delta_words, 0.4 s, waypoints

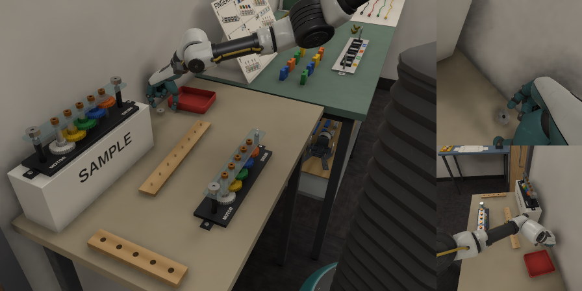R -168 575 992, 0 100 0, -98 0 22, 30, tips 15 16 124, 15 78 125, 6 43 74, -10 41 66, -21 39 60. Base. Camera 608, 0 59 81, 100 0 0

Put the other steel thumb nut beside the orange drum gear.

R left 3 down 10 away 2 tipaway 0 close 1i500500500m500500500r500500500l500500499
